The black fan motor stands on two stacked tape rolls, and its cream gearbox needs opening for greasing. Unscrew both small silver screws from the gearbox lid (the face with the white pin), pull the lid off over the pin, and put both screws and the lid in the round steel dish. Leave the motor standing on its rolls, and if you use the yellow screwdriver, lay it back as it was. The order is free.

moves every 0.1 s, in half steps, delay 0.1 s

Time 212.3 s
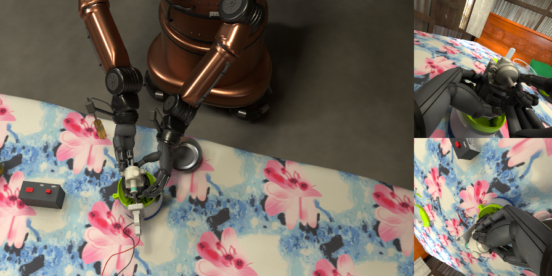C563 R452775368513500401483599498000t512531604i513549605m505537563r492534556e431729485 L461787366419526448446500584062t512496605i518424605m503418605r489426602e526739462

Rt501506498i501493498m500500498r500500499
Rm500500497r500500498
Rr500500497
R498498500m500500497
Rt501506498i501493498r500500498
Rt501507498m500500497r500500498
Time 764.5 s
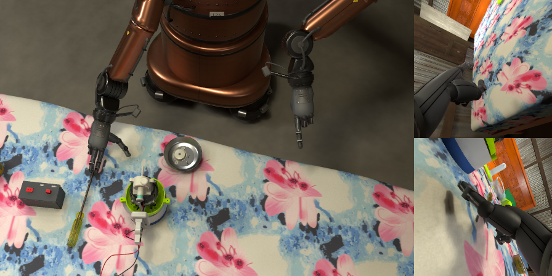C563 R425819395475593472487468406039t591539556i518592603m503590605r492532550e470731477 L564778401519596479500521598005t519440589i522380582m504466554r492468549e611708480

R500500478
R499500486
hold
hold
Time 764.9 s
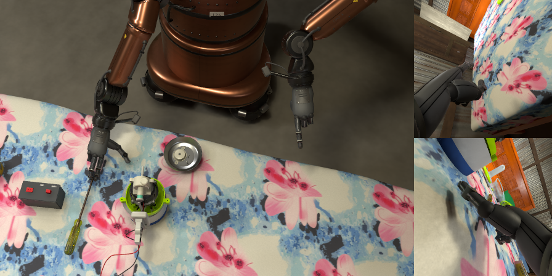C563 R425819391476592470488467406039t591539556i518592603m503590605r492532550e466734478 L564778401519596479500521598005t519440589i522380582m504466554r492468549e611708480

hold
R505494514
R511486529500496500500
R517474537500492500500
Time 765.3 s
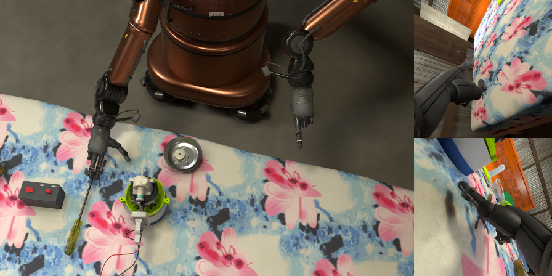C563 R426818393476592470488467406039t591539556i518592603m503590605r492532550e467733477 L564778400519596479500521598005t519440589i522380582m504466554r492468549e611708480

R526468542500486500500e543450490
R538462545502482502500e550444494
R550462546504478500500e550446498
R563470549504476500500
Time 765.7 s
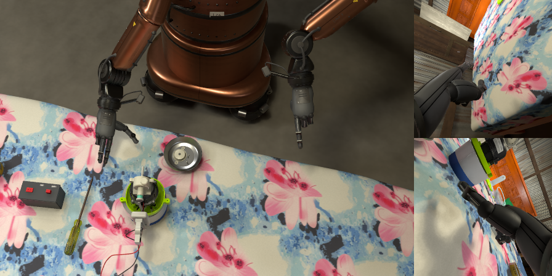C563 R433811402479592468499467406039t591538556i518592603m503590605r492532550e477722475 L564778401519596479500521598005t519440589i522380582m504466554r492468549e611708480

R573482550502478500500
R579490547502478500500
R581496547504476500500
R583498547502476500500
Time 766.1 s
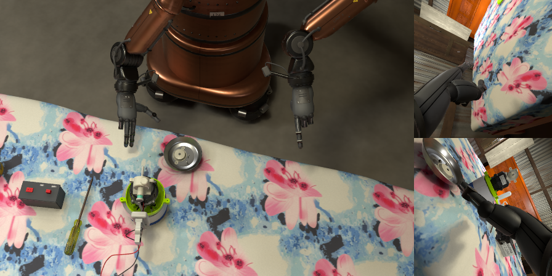C563 R449807413484593466516469406039t591538556i518592603m503590605r492532550e489714477 L564778401519596479500521598005t519440589i522380582m504466554r492468549e611708480

R583498547502478500500e554492519
R576500543502480500500e552494521
R570506538502482500500e546498522
R552514523502486498500
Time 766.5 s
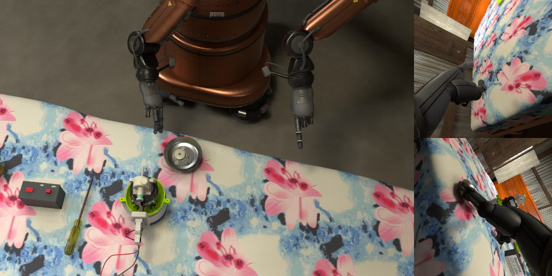C563 R467807423490593465532470410039t591538556i518592603m503590605r492532550e501712481 L564778401519596479500521598005t519440589i522380582m504466554r492468549e611708480

R535524509502492498500
R522532496502496500500e492516497
R513532491500498500500e475512488
R505518491
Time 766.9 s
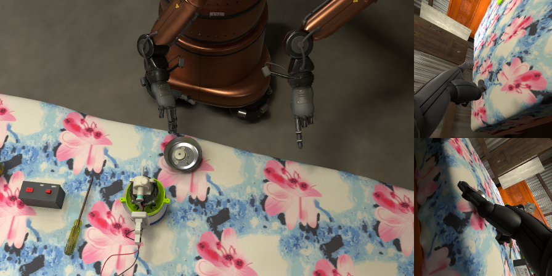C563 R474813425492594466536471411039t591538556i518592603m503590605r492532550e504714483 L564778401519596479500521598005t519440589i522380582m504466554r492468549e611708480

R502504496
hold
hold
R495500494500494500500
R495502488500486500500
